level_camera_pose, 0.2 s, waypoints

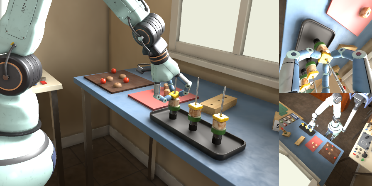R 128 311 818, 40 88 25, 75 -47 47, 32, tips 0 -21 131, 21 12 132, -22 13 132. Base. Camera 405, 1 35 94, 100 -3 0
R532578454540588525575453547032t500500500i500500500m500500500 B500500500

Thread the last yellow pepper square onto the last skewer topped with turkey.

R532578454539588525575453547028t500501499i499500500m501500500
